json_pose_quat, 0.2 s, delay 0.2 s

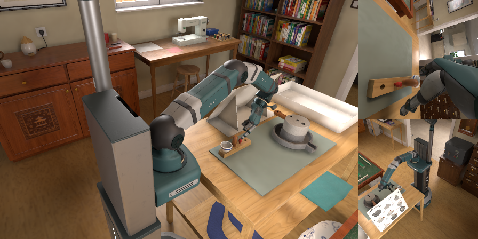R 548 89 898, -34 37 -87, -74 -67 0, 70, tips 16 -11 123, 15 104 124, 6 44 75. Base. Camera -245 -521 1593, 47 69 -56, 83 -55 1
{"arm": {"position": [0.548, 0.089, 0.898], "rotation": [0.104, -0.884, 0.390, 0.238], "gripper": 0.070, "thumb": [0.016, -0.011, 0.123], "index": [0.015, 0.104, 0.124], "middle": [0.006, 0.044, 0.075]}, "base": [0.000, 0.000, 0.000]}

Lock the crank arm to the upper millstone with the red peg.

{"arm": {"position": [0.547, 0.089, 0.858], "gripper": 0.037, "thumb": [0.016, 0.011, 0.124], "index": [0.015, 0.078, 0.125], "middle": [0.006, 0.044, 0.074]}}
